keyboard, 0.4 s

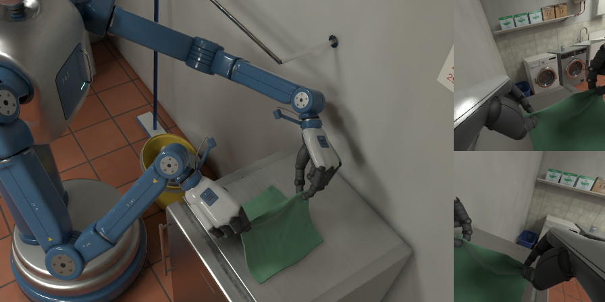R 95 1178 759, 45 89 2, 55 -25 -80, 0, tips 23 57 174, 24 79 177, 10 64 89, -15 61 80, -31 59 73. L 282 1182 882, -23 89 -41, -52 24 82, 0, tips 24 -57 174, 24 -80 176, 10 -64 89, -14 -61 79, -31 -60 72. Camera 2176, 3 75 66, 100 -4 0

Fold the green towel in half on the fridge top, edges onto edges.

R> d9 r69 s14 k9 q2 l11 L> d9 r68 s15 k14 e2 l2
